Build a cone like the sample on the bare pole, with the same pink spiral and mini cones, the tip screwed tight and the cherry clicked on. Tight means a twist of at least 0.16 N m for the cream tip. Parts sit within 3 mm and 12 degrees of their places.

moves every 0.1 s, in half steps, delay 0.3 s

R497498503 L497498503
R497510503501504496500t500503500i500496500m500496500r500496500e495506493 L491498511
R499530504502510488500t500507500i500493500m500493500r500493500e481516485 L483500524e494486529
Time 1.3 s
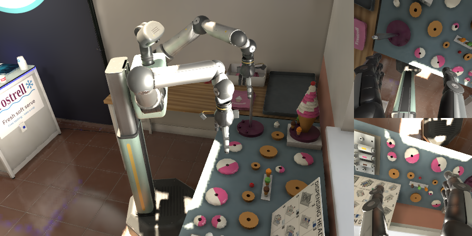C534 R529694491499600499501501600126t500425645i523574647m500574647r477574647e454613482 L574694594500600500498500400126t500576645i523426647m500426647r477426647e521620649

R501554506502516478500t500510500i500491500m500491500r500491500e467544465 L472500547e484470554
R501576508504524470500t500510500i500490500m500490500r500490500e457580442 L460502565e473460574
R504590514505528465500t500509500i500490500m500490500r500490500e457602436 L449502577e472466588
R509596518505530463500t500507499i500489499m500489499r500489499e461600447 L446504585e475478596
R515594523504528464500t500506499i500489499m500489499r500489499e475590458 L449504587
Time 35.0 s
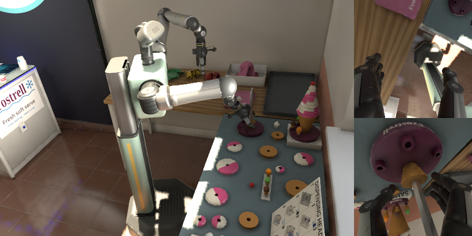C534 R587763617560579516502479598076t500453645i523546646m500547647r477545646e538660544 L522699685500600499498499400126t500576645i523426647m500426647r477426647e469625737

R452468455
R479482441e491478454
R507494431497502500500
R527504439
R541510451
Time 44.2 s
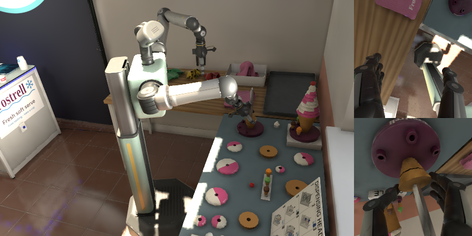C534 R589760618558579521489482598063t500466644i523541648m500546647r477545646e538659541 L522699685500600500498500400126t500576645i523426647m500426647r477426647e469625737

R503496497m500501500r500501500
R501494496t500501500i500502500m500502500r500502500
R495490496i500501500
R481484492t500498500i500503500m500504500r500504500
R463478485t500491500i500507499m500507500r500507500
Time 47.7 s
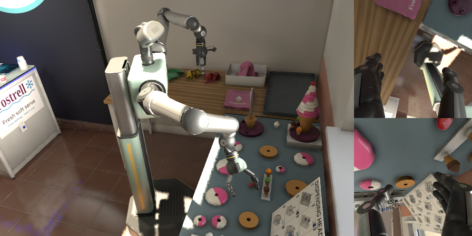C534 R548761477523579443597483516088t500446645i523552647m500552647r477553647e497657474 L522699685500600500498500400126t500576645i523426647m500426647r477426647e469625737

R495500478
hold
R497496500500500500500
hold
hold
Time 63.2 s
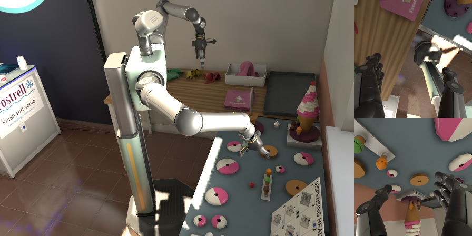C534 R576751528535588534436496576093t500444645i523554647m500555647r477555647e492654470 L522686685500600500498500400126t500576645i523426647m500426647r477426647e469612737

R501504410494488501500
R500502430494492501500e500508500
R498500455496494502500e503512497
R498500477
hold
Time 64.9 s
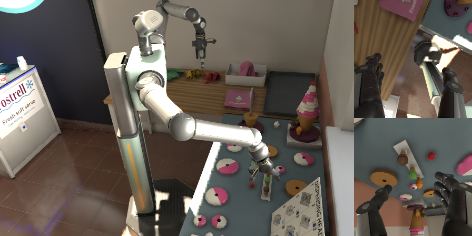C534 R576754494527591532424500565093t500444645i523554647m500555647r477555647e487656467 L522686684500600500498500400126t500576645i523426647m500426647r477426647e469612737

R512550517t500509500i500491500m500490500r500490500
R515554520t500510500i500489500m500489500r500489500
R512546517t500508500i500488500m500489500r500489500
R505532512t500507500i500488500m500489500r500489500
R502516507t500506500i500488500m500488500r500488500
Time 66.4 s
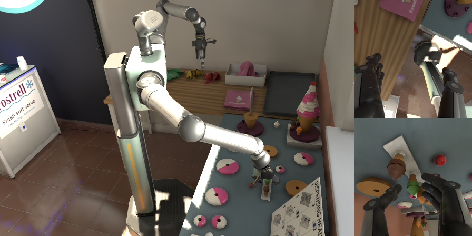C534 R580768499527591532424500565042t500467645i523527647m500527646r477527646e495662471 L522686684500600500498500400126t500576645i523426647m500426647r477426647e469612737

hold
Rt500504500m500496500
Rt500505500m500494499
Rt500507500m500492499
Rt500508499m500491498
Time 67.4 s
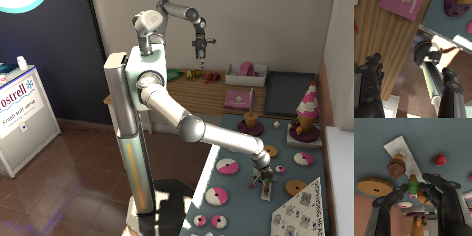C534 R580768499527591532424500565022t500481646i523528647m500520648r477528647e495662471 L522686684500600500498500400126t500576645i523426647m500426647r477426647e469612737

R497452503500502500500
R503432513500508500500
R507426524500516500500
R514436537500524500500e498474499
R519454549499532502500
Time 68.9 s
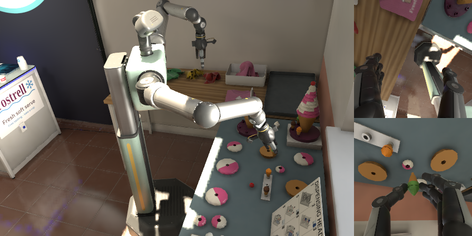C534 R596747532542591503492500600021t500481646i523528647m500520647r477528647e510655482 L522686685500600500498500400126t500576645i523426647m500426647r477426647e469612736

hold
hold
hold
hold
B496501504
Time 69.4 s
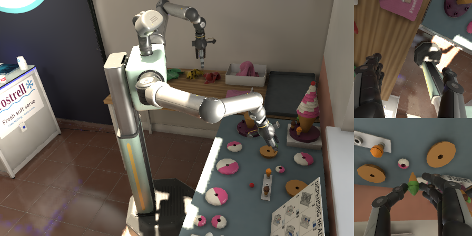C534 R597748535542591499502500600021t500481646i523528647m500520647r477528647e516655488 L522686685500600500498500400126t500576645i523426647m500426647r477426647e469612737

B486505516
B472511532
B460515546
B451517556
B448518559
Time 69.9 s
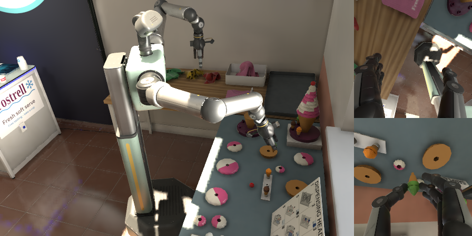C534 R596749544542591502497499600021t500481646i523528647m500520647r477528647e515655494 L514687690499600500503500400126t500576645i523426647m500426647r477426647e456612741

B449518557
B457515549
B469511537
B484506520
hold
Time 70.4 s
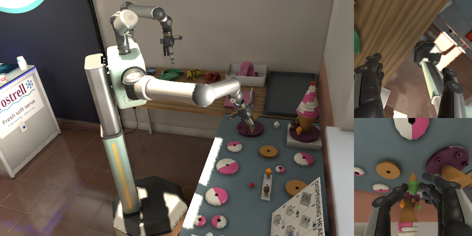C534 R576747589541591510476500597021t500481646i523528647m500520647r477528647e510655522 L464686714501600499524499403126t500576645i523426647m500426647r477426647e401612750

hold
hold
hold
hold
hold
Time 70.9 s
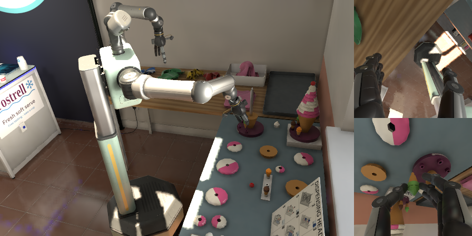C534 R574749595540591512473500596021t500481646i523528647m500520647r477528647e509655527 L459687716500600500527500404126t500576645i523426647m500426647r477426647e392612750

hold
hold
hold
hold
R486496514500508500500
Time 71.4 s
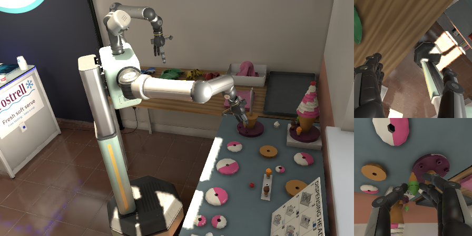C534 R573747595541591512472500596021t500481646i523528647m500520647r477528647e509655527 L457686716500600500527500404126t500576645i523426647m500426647r477426647e392612751

R473494532500516500500
R464498556500526500500
R462502575500536500500
R471508585499546502500
R485514588499550502500e524512641
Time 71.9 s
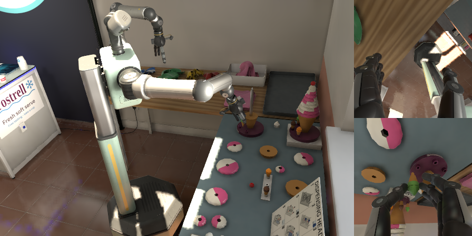C534 R569748602542591507484499599021t500481646i523528647m500520647r477528647e512655533 L458686716500600500527500404126t500576645i523426647m500426647r477426647e392612751

R506524585500550500500e515516652
R526530578500550500500e498516656 Le503498500
R540530564500544500500e484524645
R548532549500538500500e472528638
R541530531500528500500e467528613
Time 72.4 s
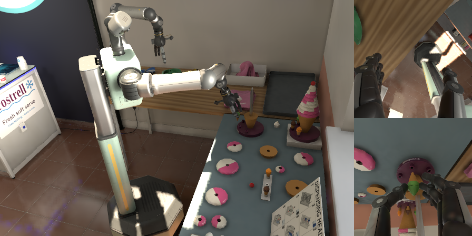C534 R569753625540591488529500596021t500481646i523528647m500520647r477528647e517659570 L458687717500600500527500404126t500576645i523426647m500426647r477426647e392613750

R533514519501518498500
R518506507
hold
hold
hold
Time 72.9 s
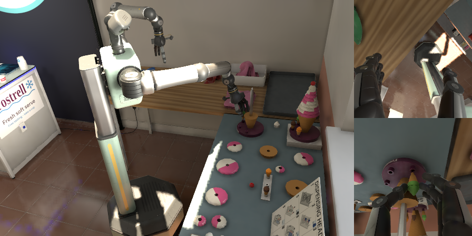C534 R579759634536591478551500586021t500481646i523528647m500520647r477528647e511664595 L458687717500600500527500404126t500576645i523426647m500426647r477426647e392612751

hold
hold
hold
hold
hold
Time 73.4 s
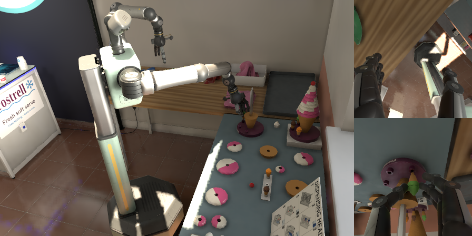C534 R579759634536591479551500586021t500481646i523528647m500520647r477528647e511665596 L458686717500600500527500404126t500576645i523426647m500426647r477426647e392612751

hold
R498498496
R498498493
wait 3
R493500499501502498500
R490504500503502497500
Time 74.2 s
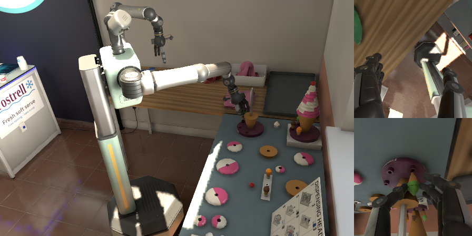C534 R579759633536591479550500586021t500481646i523528647m500520647r477528647e511665595 L458686717500600500527500404126t500576645i523426647m500426647r477426647e392612751

R494504498
R501504496
R502506494
R502506494
R501506496
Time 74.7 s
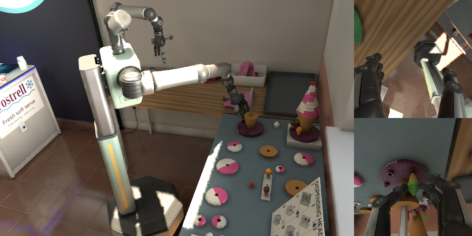C534 R578760634537590479551498586021t500481646i523528647m500520647r477528647e512665594 L458686717500600500527500404126t500576645i523426647m500426647r477426647e392612751

R497506497
hold
hold
hold
hold
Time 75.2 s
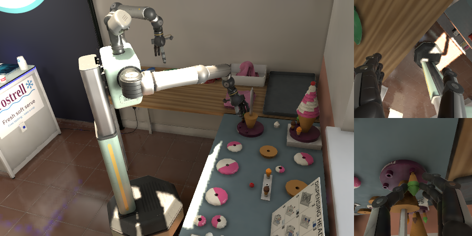C534 R579762633537590479551498586021t500481646i523528647m500520647r477528647e511667595 L458687717500600500527500404126t500576645i523426647m500426647r477426647e392612751

hold
R498504496
R497508497
R497510497
R497508497
hold
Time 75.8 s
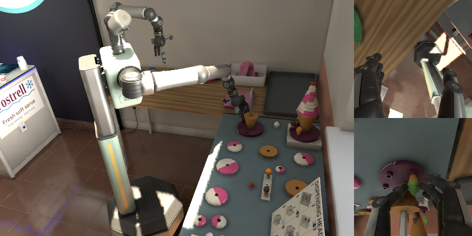C534 R579763633537591480551498586021t500481646i523528647m500520647r477528647e511667595 L458686717500600500527500404126t500576645i523426647m500426647r477426647e392612751

hold
hold
R498502496t500499500m500498500
Rt500499500m500499500
R498500496m500500501
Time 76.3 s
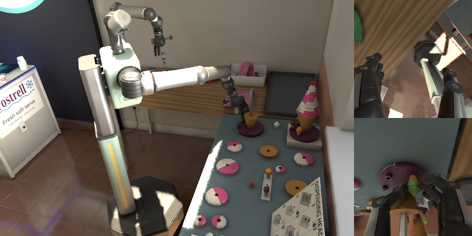C534 R579764633538590480551498586021t500481645i523528647m500520647r477528647e511668595 L458686717500600500527500404126t500576645i523426647m500426647r477426647e392612751

Ri500501500m500500499r500501500
Rt500500499i500502500m500500499r500502500
Rt500499500m500501499
R497496497t500497500i500504500m500503500r500504500
R496492499t500491500i500507500m500509500r500507500
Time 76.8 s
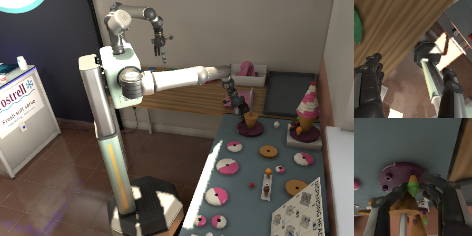C534 R579764633537590479551498586025t500479645i523528647m500522647r477529647e511668595 L458687717500600500527500404126t500576645i523426647m500426647r477426647e392612751

R483486504t500489500i500507500m500509500r500507500
R467478512i500504500m500506500
R453464516i500501500r500501500
R447452508500502500500i500499500r500499500
R458448481500504500500i500498500r500498500e513450472
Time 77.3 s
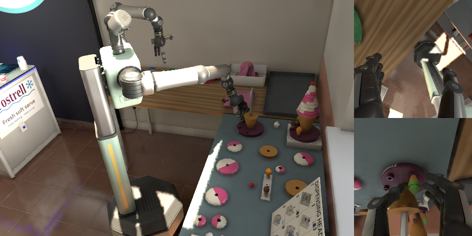C534 R577762635537590480551498586041t500471645i523535647m500530647r477536647e511667594 L458687717500600500527500404126t500576645i523426647m500426647r477426647e392612751

R472452452499506502500i500497500r500497500e512438460
R488464436499508502500i500497500r500497500e511452458
R500476430499508502500i500497500r500497500e510468454
R504484416500510500500i500497500r500497500
R506488401500510500500
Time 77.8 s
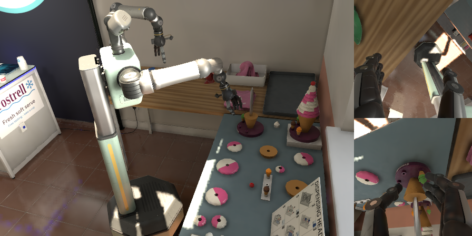C534 R566750629537590478554498584045t500467645i523533647m500531647r477534647e515653583 L458686717500600499527499404126t500576645i523426647m500426647r477426647e392612751

R507490394500510503500
R505494393499512502500
R504500392500512500500e498492418
R505502393500510500500e494490422
R506502391500510500500
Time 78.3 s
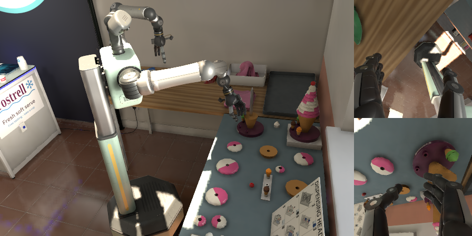C534 R567747605534591475561499579045t500467645i523531647m500531647r477531647e517649566 L458686717500600499527499404126t500576645i523426647m500426647r477426647e392612751

R505504396500510500500
R505506393499512502500
R507506394500512500500
R505506393500510500500e478502433
R504506394500510500500
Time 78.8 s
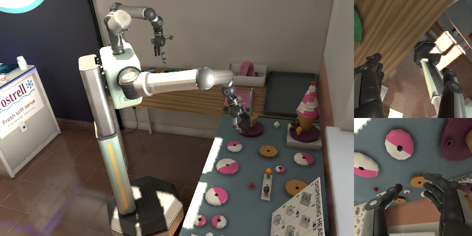C534 R568748576531591472569499572045t500467645i523531647m500531647r477531647e514648543 L458686716500600499527499404126t500576645i523426647m500426647r477426647e392612751

R505504396500510500500
R505506396500510500500
R505506396500510500500
R505506393500510500500
R504504394500510500500
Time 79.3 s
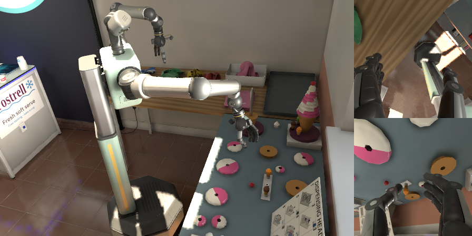C534 R570750544528591468577499564045t500467645i523531647m500531647r477531647e505649520 L458686716500600500527500404126t500576645i523426647m500426647r477426647e392612751

R505504396498512499500
R505506396498512499500
R505506396500510500500
R504504397500510500500
R503502404500510500500
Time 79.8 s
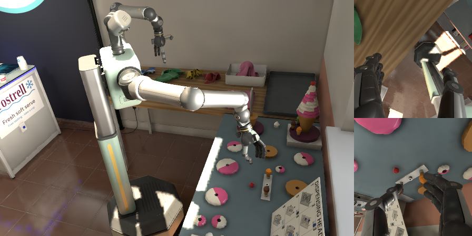C534 R571752514524591465583500556045t500467645i523531647m500531647r477531647e497653508 L458686716500600500527500404126t500576645i523426647m500426647r477426647e392612751

R503502430498506499500
R500502453498504499500
R499498479
hold
hold
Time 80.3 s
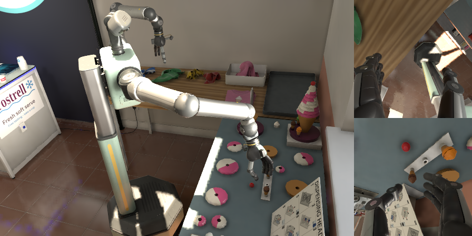C534 R572754493521591464587500550045t500467645i523531647m500531647r477531647e492655503 L458686716500600500527500404126t500576645i523426647m500426647r477426647e392612751

R497498500
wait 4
R497496503
R498496506
hold
hold
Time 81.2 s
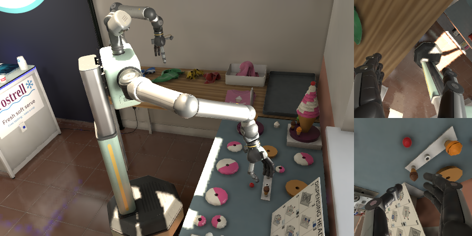C534 R572754491521591463587500549045t500467645i523531647m500531647r477531647e492656502 L458686716500600500527500404126t500576645i523426647m500426647r477426647e392612751

hold
R505514494t500503500i500498500m500498500r500497500
R511532486t500505499i500497499m500497499
R514548480t500502500i500498500m500498500r500499500e518536520 Le503498500
R515554479i500499500m500499500r500499500
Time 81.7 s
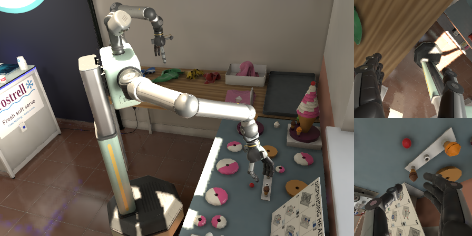C534 R572755491521591463587500549045t500468645i523530647m500530647r477531647e493656503 L458686716500600500527500404126t500576645i523426647m500426647r477426647e392612751

R511548480
R509532486
R502514494
hold
R497496500
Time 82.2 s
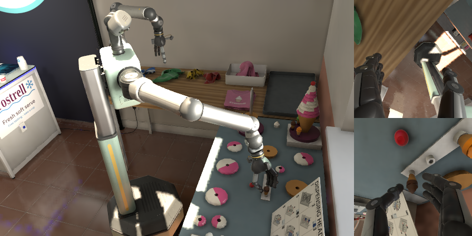C534 R576768486521591463587500549041t500470645i523528647m500528647r477529647e497664508 L458686716500600500527500404126t500576645i523426647m500426647r477426647e392612751

hold
Rt500510500m500491500
Rt500511500m500489500
Rm500491500
hold
Rt500504499m500497499
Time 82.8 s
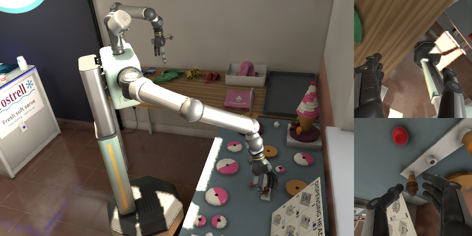C534 R576768486521591463587500549038t500471645i523528647m500527647r477529647e497665508 L458686716500600500527500404126t500576645i523426647m500426647r477426647e392612751

Rt500505499m500495499
Rt500506498m500492498
Rt500507498m500491497
Rt500508497m500489496
Rm500487495
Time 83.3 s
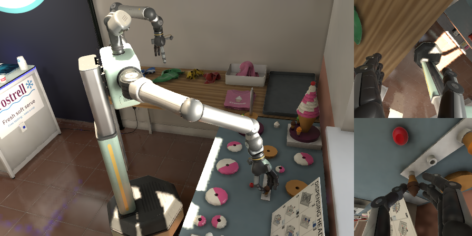C534 R576768486521591463587500549023t500479645i523528647m500520647r477529647e497665508 L458686716500600500527500404126t500576645i523426647m500426647r477426647e392612751

hold
hold
R499476502
R496452505
R489438520500496500500
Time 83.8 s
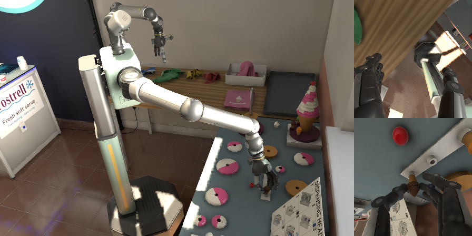C534 R576768486521591463587500549022t500480645i523528647m500519647r477529647e497665508 L458686716500600500527500404126t500576645i523426647m500426647r477426647e392612751

R481438539500488500500
R472456562500480500500
R466478583500476500500e481482482
R464494595500472500500
R460500599500470500500
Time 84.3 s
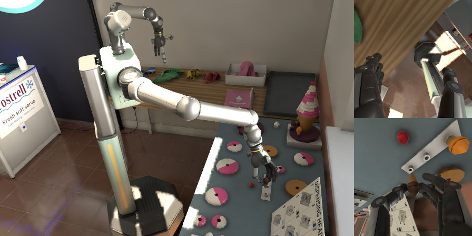C534 R575757490523591464585500553021t500480645i523528647m500519647r477529647e493659503 L458686716500600500527500404126t500576645i523426647m500426647r477426647e392612751

R459504601500470500500
R459506601500470500500
R460504599500470500500e512496510
R462504600500468500500e519494515
R468504603500468500500e525496523
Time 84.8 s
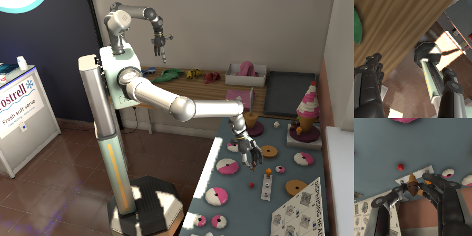C534 R564755519532590472565500576021t500480645i523528647m500519647r477529647e488657499 L458686716500600500527500404126t500576645i523426647m500426647r477426647e392612751

R472504604502468501500
R479504604502468501500
R485504607500468500500
R492504607500468500500e545496555
R499502608500468500500
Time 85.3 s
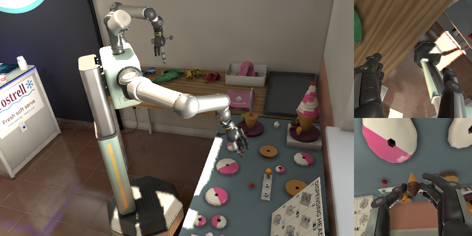C534 R557757547539591483540500592021t500480645i523528647m500519647r477529647e495656505 L458686716500600500527500404126t500576645i523426647m500426647r477426647e392612751

R506500606500468500500
R512502603500468500500
R518500600502468501500
R523500601502468501500e534500569
R528498601501470498500e531500572
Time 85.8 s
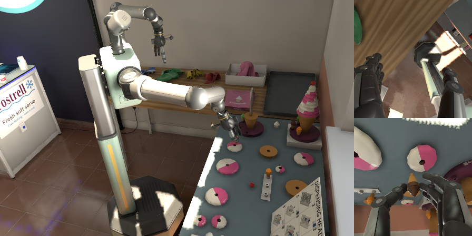C534 R557758575542591494513500599021t500480645i523528647m500519647r477529647e504656518 L458686716500600500527500404126t500576645i523426647m500426647r477426647e392612751

R531498601501470498500e524502572
R531500595501470498500e523504570
R529498588501472498500
R521498569500480500500
R513498544500486500500
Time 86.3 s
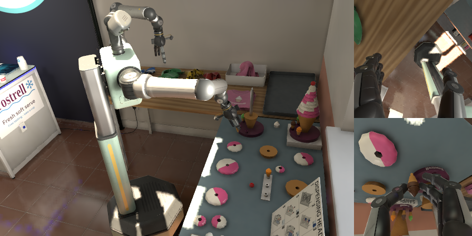C534 R565759603541591507484500599021t500480645i523528647m500519647r477529647e513657536 L458686716500600500527500404126t500576645i523426647m500426647r477426647e392612751

R506498521
R500498503503498500500
hold
hold
hold
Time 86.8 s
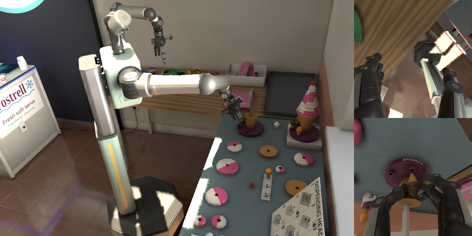C534 R571759620540591514467500594021t500480645i523528647m500519647r477529647e516658549 L458687717500600500527500404126t500576645i523426647m500426647r477426647e392612751

hold
hold
R498498499
hold
hold
hold
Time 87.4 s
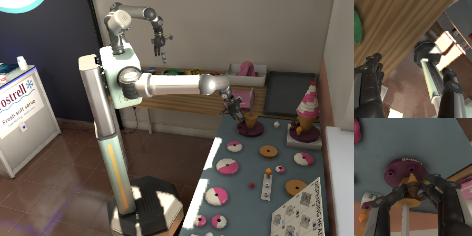C534 R571759620540591514467500594021t500480645i523528647m500519647r477529647e516658548 L458686716500600500527500404126t500576645i523426647m500426647r477426647e392612751

hold
R499498494
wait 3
R495506496503500500500
R492510494506500502500
R495510493
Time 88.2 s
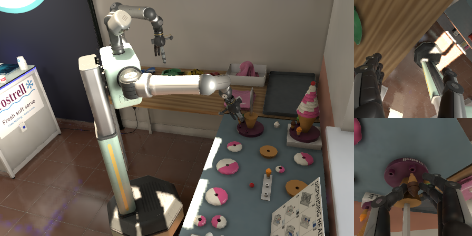C534 R571759619540591514467499594021t500480645i523528647m500519647r477529647e516658548 L458686716500600500527500404126t500576645i523426647m500426647r477426647e392612751

R501506498
R503506500
R502506501
R500506500
R498506499
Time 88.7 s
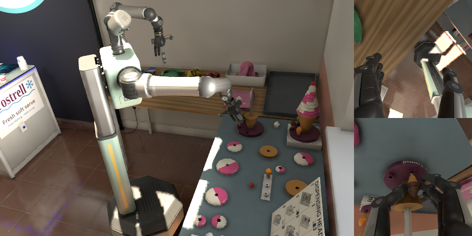C534 R571762619539591517467497594021t500480645i523528647m500519647r477529647e516660546 L458686716500600500527500404126t500576645i523426647m500426647r477426647e392612751

hold
Rt500501500m500498500
Rm500497500
Rt500502500m500495500
Rt500503499m500493499
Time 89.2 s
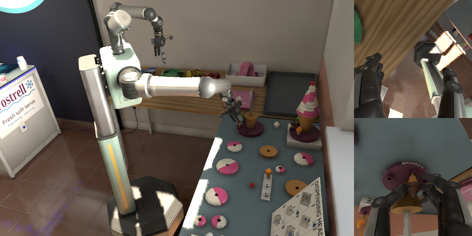C534 R571763619539591517467497594022t500480645i523528647m500519647r477529647e516661547 L458686717500600500527500404126t500576645i523426647m500426647r477426647e392612751

Rt500504498m500491498
Rt500506498m500489497
hold
hold
R500502497
